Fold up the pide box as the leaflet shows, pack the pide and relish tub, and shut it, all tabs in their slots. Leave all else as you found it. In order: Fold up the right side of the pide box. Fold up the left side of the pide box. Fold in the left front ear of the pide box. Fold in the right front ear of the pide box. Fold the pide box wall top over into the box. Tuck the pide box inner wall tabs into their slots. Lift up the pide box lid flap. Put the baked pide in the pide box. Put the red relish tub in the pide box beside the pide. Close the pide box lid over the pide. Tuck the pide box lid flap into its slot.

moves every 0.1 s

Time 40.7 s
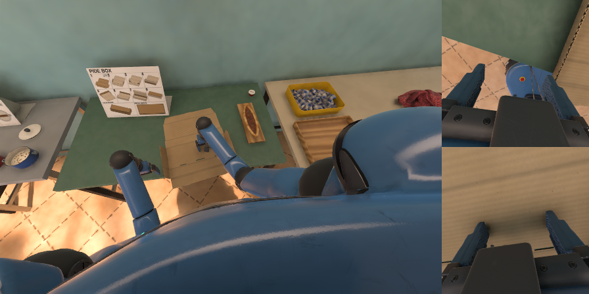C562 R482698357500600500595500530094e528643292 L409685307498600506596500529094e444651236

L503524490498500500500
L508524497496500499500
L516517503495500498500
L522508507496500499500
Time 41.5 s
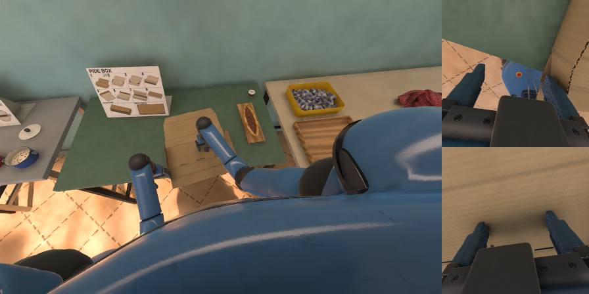C562 R482698357500600500595500530094e528643292 L421695307500600500596500529093e446651233

L513501512
L515501517
L514500521
L510500522
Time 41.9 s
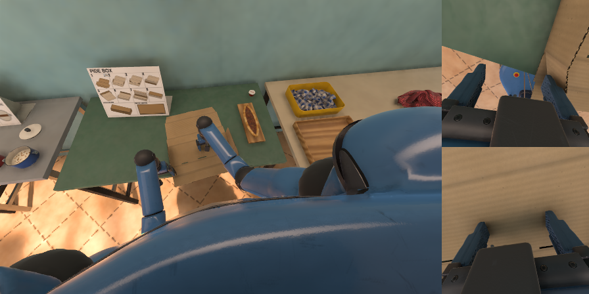C562 R483698358500600500596500530094e529643293 L425695312500600500596500529092e446651237

L507501522
L504502522500499500500
L501502521
L498502519
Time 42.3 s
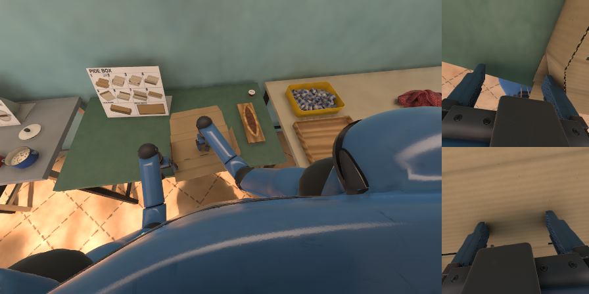C562 R482698358500600501596500529094e529643293 L426695318500600499596500528093e444650243

L495501517
L493501515
R500510496499499499500 L492501513
R500510496 L492500509
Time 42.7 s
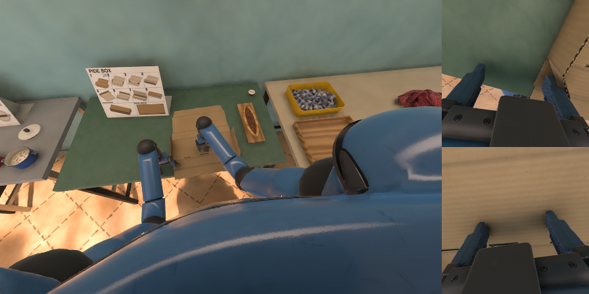C562 R482698357500600500596500529094e528643292 L424695323500600499596500529094e443649247

L492500506
L493501504
hold
hold
